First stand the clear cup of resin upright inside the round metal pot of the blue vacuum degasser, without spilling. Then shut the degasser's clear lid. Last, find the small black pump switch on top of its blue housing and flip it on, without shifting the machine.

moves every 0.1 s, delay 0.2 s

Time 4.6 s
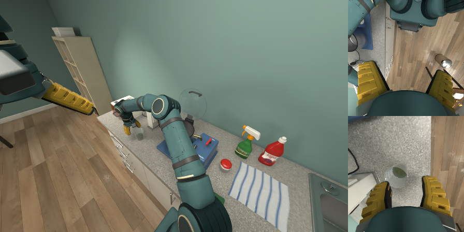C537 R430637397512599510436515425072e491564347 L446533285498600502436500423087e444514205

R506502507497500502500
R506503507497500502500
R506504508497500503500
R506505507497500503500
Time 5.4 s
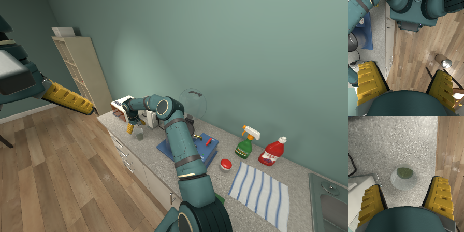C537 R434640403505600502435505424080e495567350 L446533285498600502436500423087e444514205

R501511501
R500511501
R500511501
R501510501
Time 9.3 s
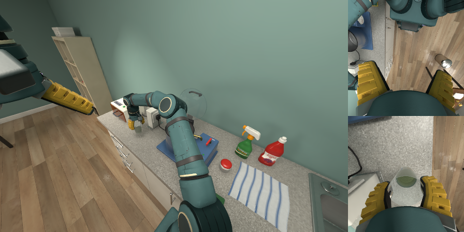C537 R436630403503600500435502424057e498564349 L446533285498600502436500423087e445514205

R508467499
R510467498
R512469497
R515469496
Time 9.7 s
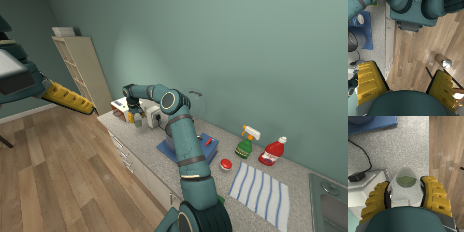C537 R439615403503600500435502424057e500558347 L446533285498600502436500423087e444514206

R518470495499500500500
R522472494
R525476494
R528479494
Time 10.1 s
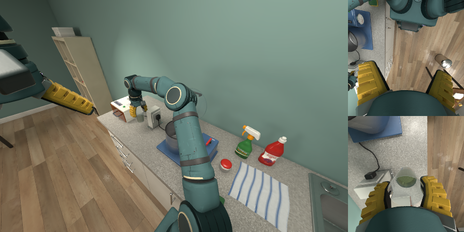C537 R446602401503600500435502424057e505550343 L446533285498600502436500423087e444514206

R530483494e525485489
R531486493
R533489493
R533492492
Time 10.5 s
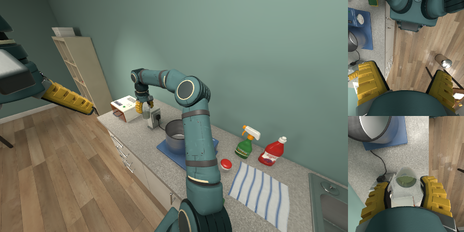C537 R458594398503600500435502424057e515543338 L446533285498600502436500423087e444514206

R533494492
R535496492
R535498492
R535499491
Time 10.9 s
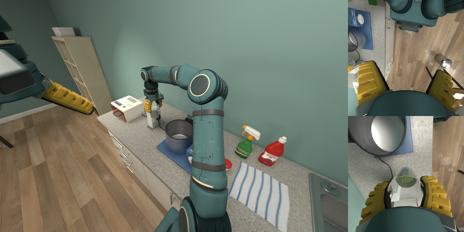C537 R472591395503600500435502424057e524536331 L446533285498600502436500423087e444514206

R533498491
R531498492
R530499492
R529502492
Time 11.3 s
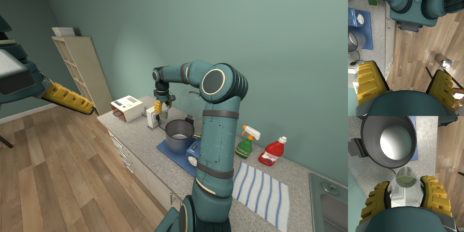C537 R487591391503600500435502424057e531530323 L446533285498600502436500423087e444514206

R529504492
R526506493
R522508493
R517510495
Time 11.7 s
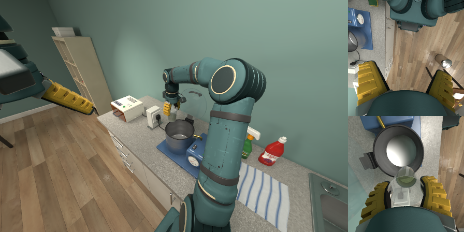C537 R499592388503600500435502424057e535526315 L446533285498600502436500423087e444514206

R513511497
R508511498
R504510499
R502507500
